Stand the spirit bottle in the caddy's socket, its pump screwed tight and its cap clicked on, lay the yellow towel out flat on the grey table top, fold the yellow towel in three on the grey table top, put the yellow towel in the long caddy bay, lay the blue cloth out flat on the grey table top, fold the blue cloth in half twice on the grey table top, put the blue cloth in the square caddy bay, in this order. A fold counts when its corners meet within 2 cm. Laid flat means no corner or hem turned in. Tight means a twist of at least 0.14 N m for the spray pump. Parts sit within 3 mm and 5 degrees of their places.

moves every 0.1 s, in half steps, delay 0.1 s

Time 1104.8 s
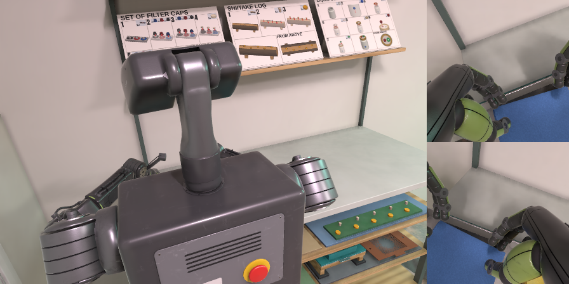C524 R463652496462592489471499596021t515529625i524565625m506565625r490540566l479539560e551622433 L435652490537592512529501404022t515471624i523435626m506434625r490459566l479461560e395614389

R511464495492500497500t500495500i500504500m500504500 L493466484492500497500t500505500i500495500m500496500
R511468492492500497500t500488500i500511500m500511500 L495466480492500497500t500512500i500489500m500489500
R513468490493500498500t500496500i500504500m500504500 L495466477493500498500t500505500i500496500m500495500
R516470488494500497500t500486500i500514500m500514500 L495468474496500499500t500514500i500487500m500486500
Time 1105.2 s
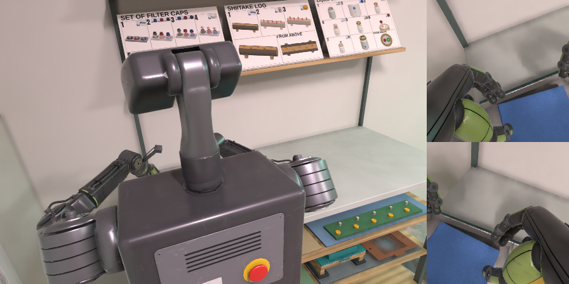C524 R465645494464592484472506596041t515519625i524575625m506575625r490540566l479539560e551618435 L434645486539592506529494404042t515481624i523425626m506425625r490459566l479461560e392610390

R517468483494500497500t500496500i500504500m500503500e513482507 L495468474496502499500t500504500i500496500m500496500
R517468480496498499500t500486500i500514500m500513500 L493470473493502498500t500514500i500486500m500486500
R519470479494498500500t500497500i500503500m500503500 L495472472493500498500t500504500i500496500m500497500
R517474480493500498500t501486500i500514500m500514500 L496474473494500497500t500514500i500486500m500486500
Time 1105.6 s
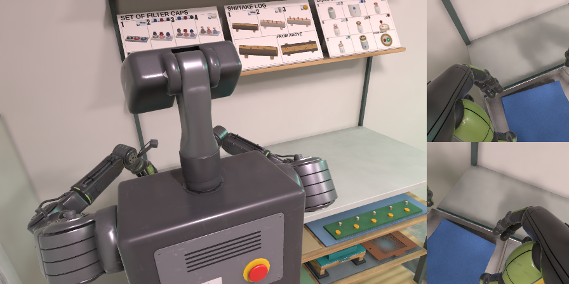C524 R469638491466592480471510595063t514508625i524586626m506586626r490540566l479539560e555615437 L433639481540592502528490405065t515493624i524413626m507413626r490459566l479461560e388607388

R516478482t501494500i500506500m500506500 L496478473496500499500t500506500i500495500m500495500
R513482485496500499500t500487499i500510500m500513499 L499482476496500499500t501512500i500489500m500488500
R510486485t500492499i500507499 L497486480
R506490492i500506500m500506500 Li500495499
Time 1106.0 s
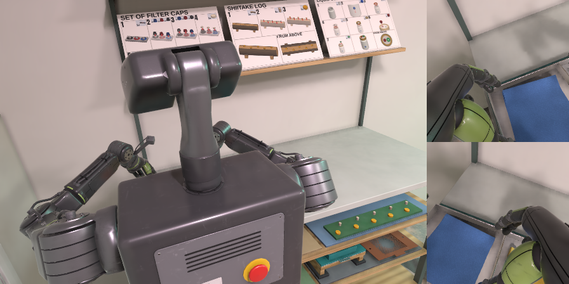C524 R472634488466591477472514595086t515496625i524597626m507598625r490540566l479539560e557613437 L432634476541591500528487405089t515505625i524401626m507402626r490459566l479461560e385606386

L500496494t500501500
R501498499
hold
Rt500504500i500496500m500496500 L501500499t500496500i500498499m500504500
R497504500 L503504503i500498499
